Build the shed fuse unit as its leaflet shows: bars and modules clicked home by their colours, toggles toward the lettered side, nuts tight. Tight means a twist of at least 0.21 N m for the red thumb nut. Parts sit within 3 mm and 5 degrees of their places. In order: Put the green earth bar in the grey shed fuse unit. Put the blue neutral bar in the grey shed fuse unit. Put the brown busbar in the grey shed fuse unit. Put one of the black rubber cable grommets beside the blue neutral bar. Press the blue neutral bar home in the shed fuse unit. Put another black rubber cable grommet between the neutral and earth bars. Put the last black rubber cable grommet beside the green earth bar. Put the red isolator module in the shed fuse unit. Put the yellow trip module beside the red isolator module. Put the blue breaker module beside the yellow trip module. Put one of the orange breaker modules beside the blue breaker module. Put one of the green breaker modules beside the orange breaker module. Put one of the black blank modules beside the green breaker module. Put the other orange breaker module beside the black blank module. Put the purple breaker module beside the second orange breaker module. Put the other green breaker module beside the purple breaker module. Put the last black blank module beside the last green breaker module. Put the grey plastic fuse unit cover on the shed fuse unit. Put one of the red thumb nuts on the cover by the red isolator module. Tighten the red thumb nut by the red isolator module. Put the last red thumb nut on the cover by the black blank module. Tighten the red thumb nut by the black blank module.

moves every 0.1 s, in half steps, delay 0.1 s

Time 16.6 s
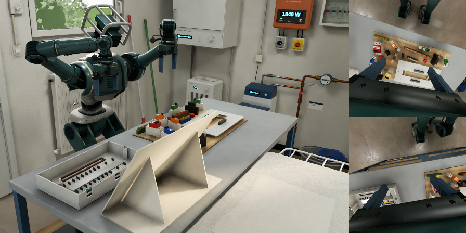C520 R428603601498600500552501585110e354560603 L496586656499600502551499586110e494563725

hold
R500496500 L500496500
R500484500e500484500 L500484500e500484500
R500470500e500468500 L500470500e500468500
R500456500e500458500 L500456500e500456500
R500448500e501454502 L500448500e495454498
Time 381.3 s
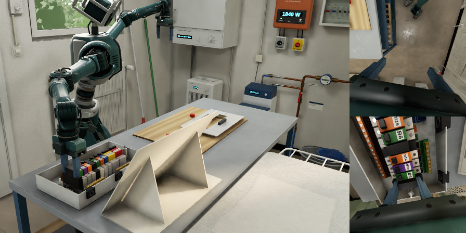C520 R419642490500600501583501445044e394581560 L486563794498600499430499572110e418535811

R498504501
R498504501
hold
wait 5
R500502500
R502504499
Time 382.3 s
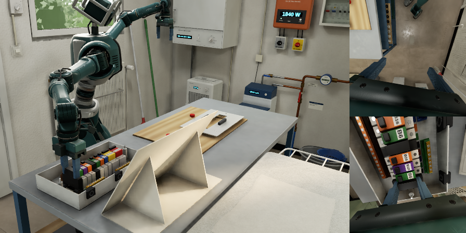C520 R418643490500600501583501445044e394581560 L486563794498600499430499571110e418535811

R502506499
R500506500
R500508500
R500510500e504512499
R500510500
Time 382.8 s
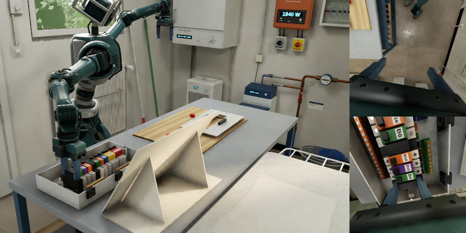C520 R418645490500600501583501444044e395582560 L486563794498600499430499571110e418535811

R500510500
R500512500
hold
R500514500
hold
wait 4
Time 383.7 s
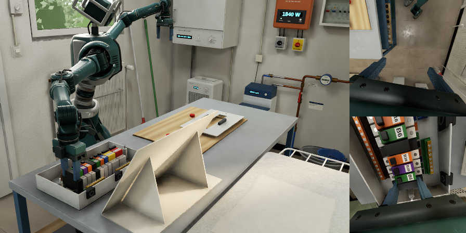C520 R418645490499600501583501444044e395583560 L486563794498600499430500572110e418536811

R500510500
R500506500
R500502500
R500500500
R500498500
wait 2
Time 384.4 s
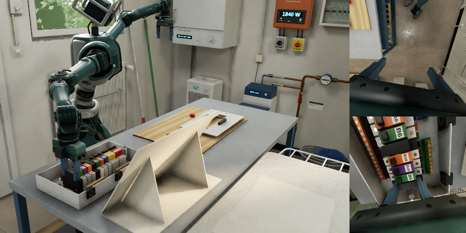C520 R418645490500600501583501444044e394583560 L486563794498600499430499571110e418536811

hold
hold
hold
hold
R500498500500500500515
R500498500500500500512
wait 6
R500492500
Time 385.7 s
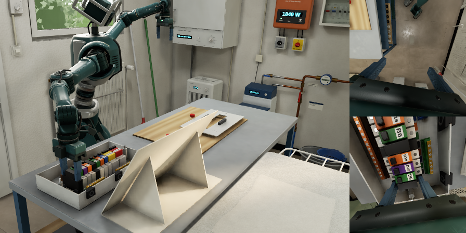C520 R418645490500600501583501444056e394583560 L486563794498600499430499572110e418536811

R500480500
R501464502
R503454503
R507456508
R513466518
